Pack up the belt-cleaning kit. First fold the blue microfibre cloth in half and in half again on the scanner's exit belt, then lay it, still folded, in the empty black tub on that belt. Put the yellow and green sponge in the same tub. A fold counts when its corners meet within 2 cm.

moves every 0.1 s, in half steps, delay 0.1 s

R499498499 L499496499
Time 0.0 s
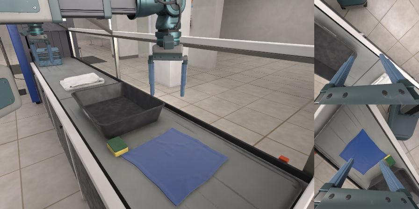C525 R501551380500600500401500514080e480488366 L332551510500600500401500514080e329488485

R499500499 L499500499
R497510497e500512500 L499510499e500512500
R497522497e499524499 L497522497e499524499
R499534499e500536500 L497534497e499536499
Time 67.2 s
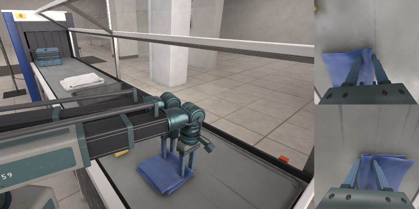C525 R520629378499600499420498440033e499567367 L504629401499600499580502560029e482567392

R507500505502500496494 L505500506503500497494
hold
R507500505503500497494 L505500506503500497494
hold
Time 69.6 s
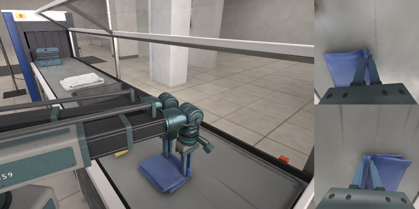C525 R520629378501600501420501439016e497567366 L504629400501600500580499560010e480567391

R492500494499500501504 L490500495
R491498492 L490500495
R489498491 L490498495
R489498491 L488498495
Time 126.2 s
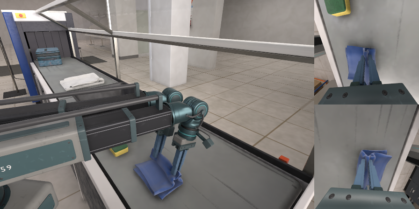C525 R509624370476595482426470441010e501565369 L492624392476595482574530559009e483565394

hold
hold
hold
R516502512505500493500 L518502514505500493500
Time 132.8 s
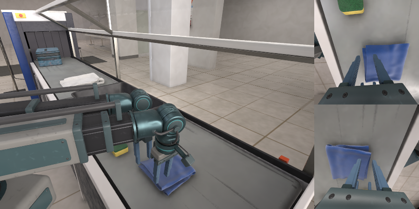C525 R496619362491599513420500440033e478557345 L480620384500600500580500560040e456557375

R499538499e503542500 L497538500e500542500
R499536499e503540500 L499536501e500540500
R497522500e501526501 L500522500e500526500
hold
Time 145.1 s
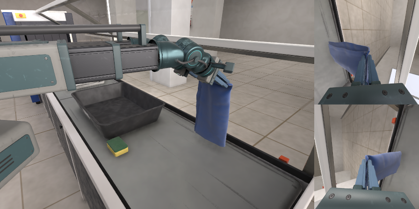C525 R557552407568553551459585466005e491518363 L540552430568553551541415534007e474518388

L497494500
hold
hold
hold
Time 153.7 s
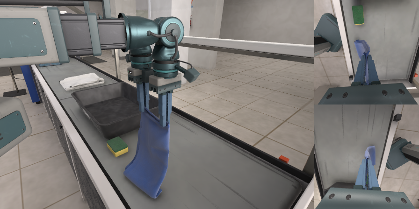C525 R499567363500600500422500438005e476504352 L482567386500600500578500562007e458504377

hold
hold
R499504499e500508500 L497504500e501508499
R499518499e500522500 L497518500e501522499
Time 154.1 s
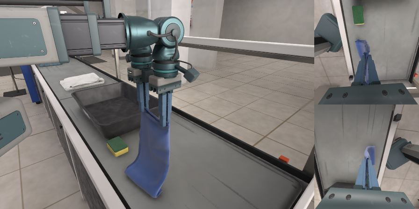C525 R499568363500600500422500438005e476505352 L482568386500600500578500562007e458505377

R499536499e500536500 L500536500e503536500
R499548499e500544500 L500548500e503544500
R499554499e500546500 L497554500e501546499
R497554500e500544500 L497554500e500544500
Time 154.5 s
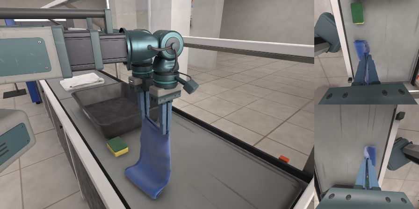C525 R499575363500600500422500438005e476511352 L482575386500600500578500562007e458511377

R497550500e500544500 L497550500e500544500
R499540499e500542500 L497540500e500542500
hold
hold
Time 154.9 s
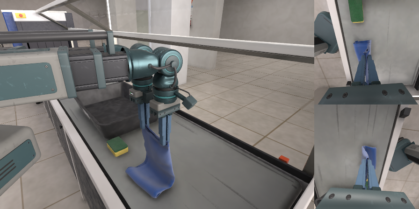C525 R499585363500600500422500438005e476521352 L482585386500600500578500562007e458521377

hold
hold
hold
hold
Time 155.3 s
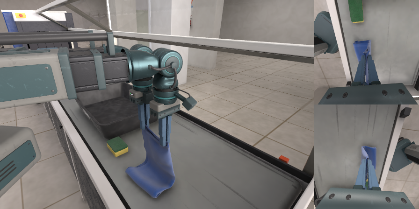C525 R499585363500600500422500438005e476522352 L482585386500600500578500562007e458522377

R501498501 L501498501
R518498514 L518498514
R535496528 L535496528
R543496534 L545496535
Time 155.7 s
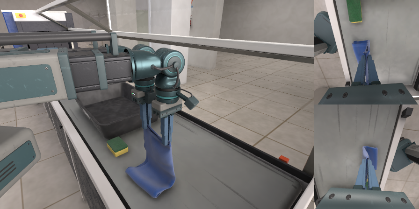C525 R502585365500600500422500438005e477522353 L485585388500600500578500562007e460522378

R543496534 L543496534
R545496533 L542496532
R543496531 L542496532
R532496525 L534496526
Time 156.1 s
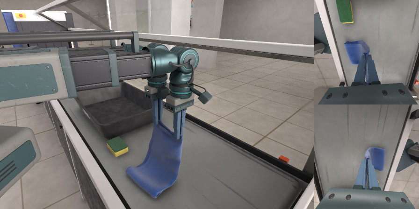C525 R512585373500600500422500438005e488522360 L495585395500600500578500562007e470522385

R520496517 L522496518
R509496508 L508496509
hold
hold
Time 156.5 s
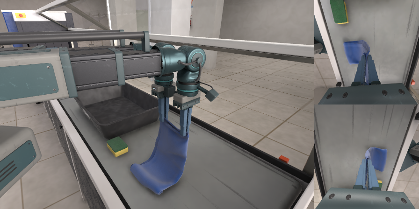C525 R516585376500600500422500438005e493522364 L499585399500600500578500562007e475522389

hold
hold
R499502499e500506500 L499502499e501506499
R499516499e500520500 L499516499e501520499
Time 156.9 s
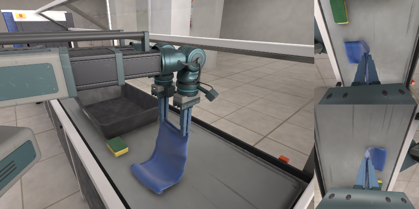C525 R516585376500600500422500438005e493522364 L499585399500600500578500562007e475522389

R499534499e500536500 L497534500e501536499
R499546499e500544500 L497546500e501544499
R499552499e500546500 L497552500e503546500
R499554499e500544500 L497554500e503544500
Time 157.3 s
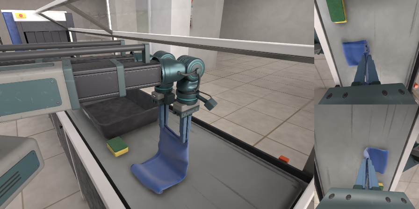C525 R516593376500600500422500438005e493528364 L499593399500600500578500562007e475528389

R499550499e500544500 L497550500e503544500
R497540500e500544500 L500540500e503544500
R497522500e500528500 L500522500e503528500
R499504499 L497504500
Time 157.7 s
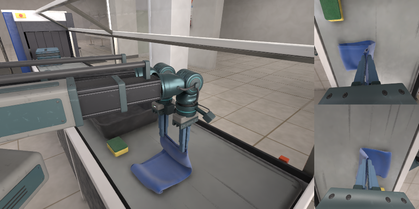C525 R516602376500600500422500438005e493538364 L499602399500600500578500562007e475538389

hold
hold
hold
R522496516506500492500 L523496517506500492500
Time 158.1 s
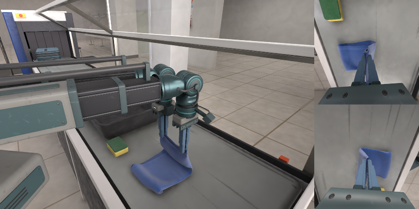C525 R516602376500600500422500438005e493539364 L499602399500600500578500562007e475539389

R546494534511500485500 L546494534511500485500
R556492542511500482500 L557492543512500484500
R553492542511500482500 L553490542512500484500
R542490532511500485500 L542490532512500487500
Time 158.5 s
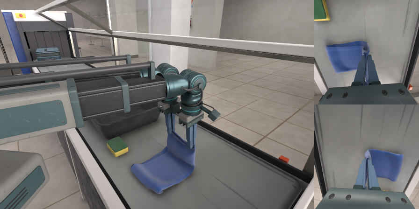C525 R525602383509599507422512438005e496539366 L509602406509599507578488562007e478539391

R529492520508500491504 L527492522508500491500
R514492509 L514492509505500493500
R504494502503500497500 L503494503
hold
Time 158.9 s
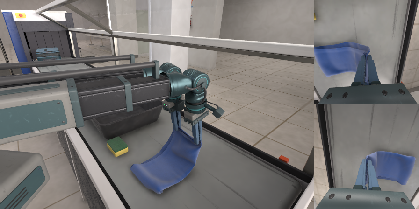C525 R531601388515598511423519439004e499539368 L514601410515598511577481561007e481539393

hold
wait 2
R497500500 L497500500
R497514500e501518501 L497514500e503518500
R499532499e501534501 L497532500e503534500
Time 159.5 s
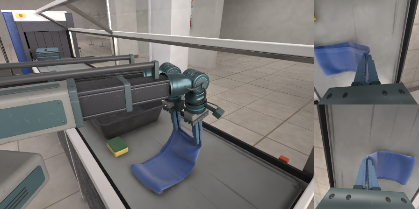C525 R531601387515598512423519439004e499539368 L514601410516598512577481561007e481539393

R499544499e504544502 L499544499e504544502
R499550499e505546503 L499550499e507546502
R499550499e505544503 L497550500e507544502
R499546499e501544501 L497546500e503544500
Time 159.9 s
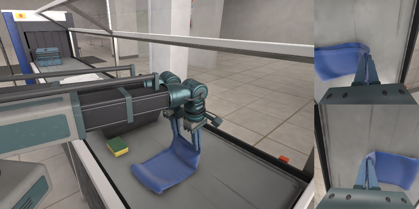C525 R531611387515598512423519439004e499551368 L514611410515598511577481561007e481551393

R499532499e499538499 L497532500e500538497
R499514499e499518499 L499514499e501518499
L499498499
hold
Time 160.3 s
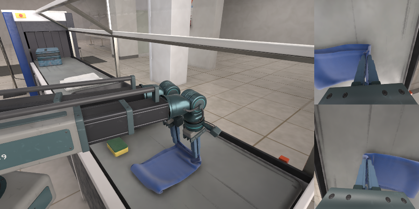C525 R531618388515598512423519439004e499556368 L514618410516598512577480561007e481556393

hold
hold
R512490508506500489500 L512490511508500491500
R526482520514500480500 L527482522515500481500
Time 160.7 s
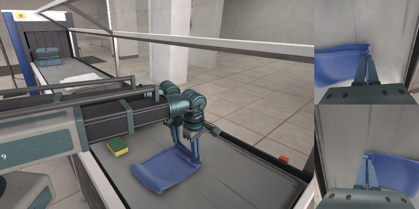C525 R531617388516598512423520439004e499556368 L514617410516598512577480561007e481556393

R532476525519500476500 L532476525519500476500
R531472523519500476500 L530472525519500476500
R524474519514500480500 L524474519514500480500
R516478512511500485500 L516478512511500485500
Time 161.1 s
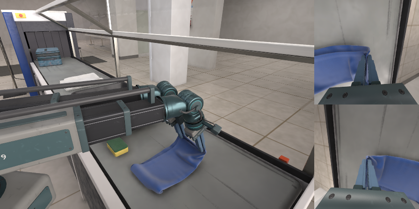C525 R539613393533591525429542443004e495556366 L522613416533591525571458557007e477556391

R508486506 L508486506
L501492501503500497500
hold
L497494500
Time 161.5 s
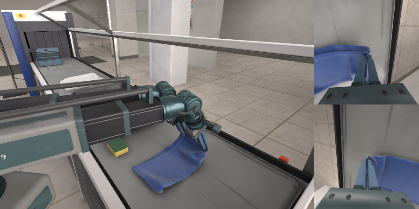C525 R540612394536589528431545444004e494556365 L523612417536589527570455555007e477556390

L497496500
R499504499e500510500 L497504500e500510500
R499520499e500526500 L497520500e500526500
R499538499e503538500 L497538500e504538502
R499548499e504544502 L497548500e505544503
R499550499e505546503 L497550500e505546503
